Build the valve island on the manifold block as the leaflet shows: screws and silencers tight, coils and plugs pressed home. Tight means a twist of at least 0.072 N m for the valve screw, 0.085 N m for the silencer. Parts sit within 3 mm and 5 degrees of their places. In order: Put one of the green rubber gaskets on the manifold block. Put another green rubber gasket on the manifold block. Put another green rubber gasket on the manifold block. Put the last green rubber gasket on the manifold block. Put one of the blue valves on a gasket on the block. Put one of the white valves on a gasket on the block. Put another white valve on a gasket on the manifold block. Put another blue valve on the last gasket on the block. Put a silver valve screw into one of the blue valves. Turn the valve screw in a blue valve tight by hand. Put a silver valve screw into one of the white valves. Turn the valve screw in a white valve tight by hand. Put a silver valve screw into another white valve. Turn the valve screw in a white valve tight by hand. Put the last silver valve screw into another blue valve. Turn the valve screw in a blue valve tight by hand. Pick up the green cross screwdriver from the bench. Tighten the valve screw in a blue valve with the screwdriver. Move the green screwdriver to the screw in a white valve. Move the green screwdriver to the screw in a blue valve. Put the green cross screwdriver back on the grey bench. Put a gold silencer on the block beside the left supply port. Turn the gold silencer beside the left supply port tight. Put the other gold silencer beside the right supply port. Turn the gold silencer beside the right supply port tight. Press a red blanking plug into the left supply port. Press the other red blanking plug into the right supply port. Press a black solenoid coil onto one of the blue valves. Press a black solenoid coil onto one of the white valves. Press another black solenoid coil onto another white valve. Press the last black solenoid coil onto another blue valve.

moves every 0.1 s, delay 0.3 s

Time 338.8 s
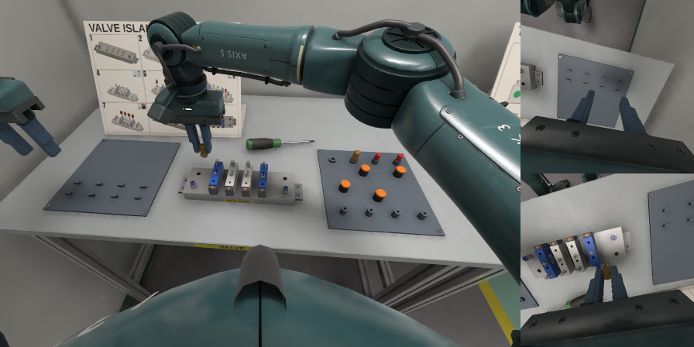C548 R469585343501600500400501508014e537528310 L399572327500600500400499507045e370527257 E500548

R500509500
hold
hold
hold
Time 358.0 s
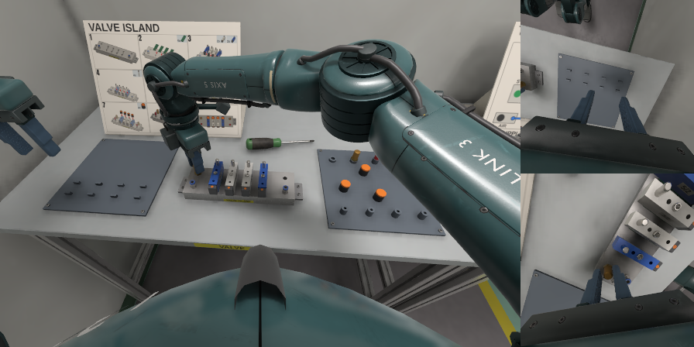C548 R465597343501600500569500428021e529531307 L399572327500600501400500507045e370527257 E500548

R500500500500445501500
R500500500500445500500
R500500500501446500500
R500500499500445500500
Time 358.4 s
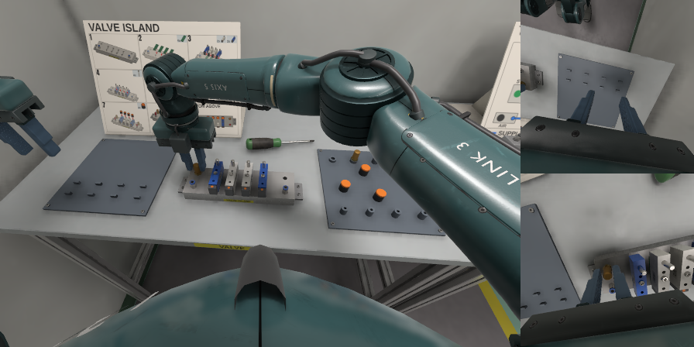C548 R465597343501600500600499503021e529533307 L399572327500600500400500507045e370527257 E500548

R500500500500445500500
R499500500500446501500
R500500500500446501500
R500500500500445500500
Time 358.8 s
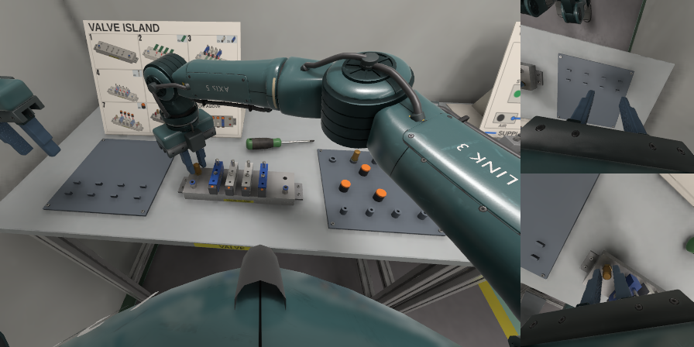C548 R465597343501600501565499576021e530534308 L399572327500600500400500507045e370527257 E500548

R500500500500445500500
R500500500500446501500
R500500500500445501500
R500500500500445500500
